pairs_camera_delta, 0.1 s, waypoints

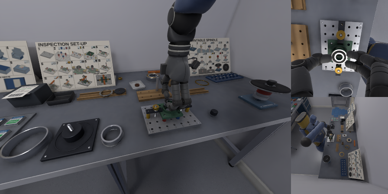R 98 20 388, 1 82 58, 22 56 -80, 37, tips 0 -32 159, 15 27 160, -15 27 160. Base. Head -3 34. Camera 317, 0 -83 -56

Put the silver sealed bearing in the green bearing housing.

position x=+0 y=+8 z=+6 rotation rx=+0.0 ry=+0.1 rz=-0.2 grip=-15 thumb thumb_x=+0 thumb_y=+6 thumb_z=-2 index index_x=+0 index_y=-6 index_z=-3 middle middle_x=+0 middle_y=-5 middle_z=-2 | base forward=+0 left=+0 turn_left=+0.0
